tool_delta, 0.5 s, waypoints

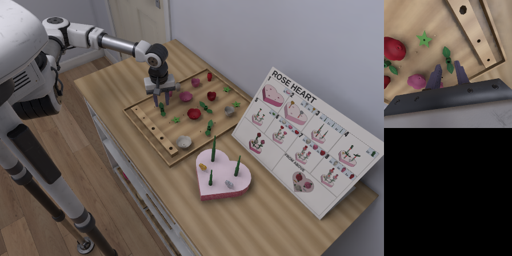R -124 798 817, 0 100 0, -97 0 -23, 32. Base. Camera 858, 0 76 65, 100 0 0

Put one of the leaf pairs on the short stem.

R498501536501499501500 B500500500
